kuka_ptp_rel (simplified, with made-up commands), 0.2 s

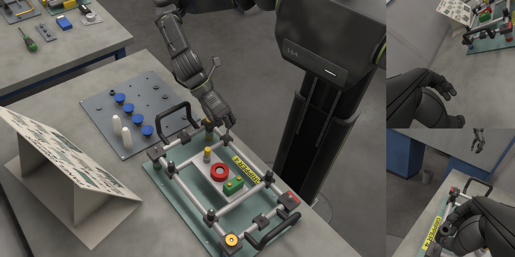R joints 49 63 -67 128 97 -56 -17, 323 -107 163, -31 13 -94, 25 97 5, 10, tips 12 28 104, 20 53 106, 5 48 105, -9 36 47, -18 35 43. L joints 118 91 -122 82 124 -69 -66, 435 507 234, 0 0 -100, -64 77 0, 32, tips 12 -17 104, 20 -61 106, 5 -62 105, -8 -34 55, -18 -33 50. Torso joints 831. Base. Camera 891 315 943, -47 -46 -76, -71 70 1

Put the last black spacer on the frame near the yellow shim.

R: PTP_REL {A1 -0.18, A2 -0.76, A3 -0.61, A4 -0.62, A5 -1.37, A6 -0.16, A7 0.37}
R: GRIP(0.0)
